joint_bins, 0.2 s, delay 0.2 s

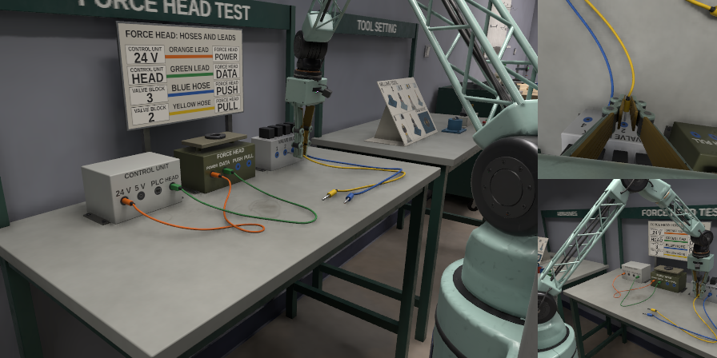R joints 32 38 94 3 44 -35, 750 -432 918, 8 0 -100, -1 100 0, 13. Torso joints 26. Camera -18 689 1234, 60 -74 -29, -78 -63 0

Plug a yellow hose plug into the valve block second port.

128 129 126 128 130 129 0 128
